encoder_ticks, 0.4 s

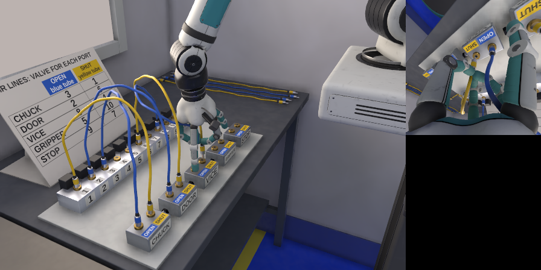R joints -28 37 117 -20 33 45, 460 165 968, 0 -21 -98, 100 2 -1, 0, tips 0 -9 134, 90 -29 145, 5 3 130, -5 8 132, -89 -29 145. Torso joints 840. Base. Camera 54 900 1442, 42 -77 -47, -88 -47 -1
1725,2473,3384,1822,2419,2558,0,0,-9,134,90,-29,145,5,3,130,-5,8,132,-89,-29,145,840,0,0,2048

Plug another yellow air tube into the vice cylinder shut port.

1707,2467,3434,1670,2333,2696,0,0,7,118,90,-30,145,-3,-5,121,4,-6,120,-89,-29,145,840,0,0,2048
